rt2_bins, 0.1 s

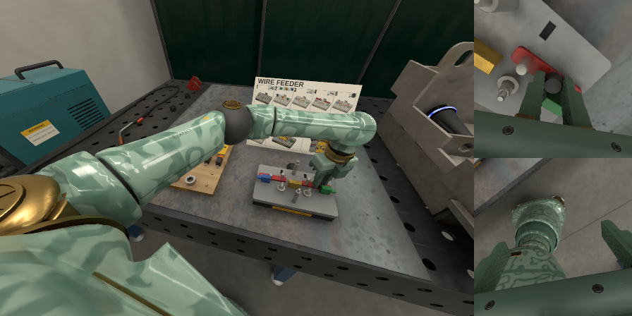R 333 -195 333, 0 0 -100, 0 -100 0, 110. L 564 5 73, 1 0 -100, 72 -69 0, 21. Base. Head 35 44. Camera 145 47 493, 59 41 -69, 57 -82 0

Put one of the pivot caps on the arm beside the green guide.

0 128 128 128 128 128 128 0 128 128 127 128 128 128 227 128 128 128 128 128
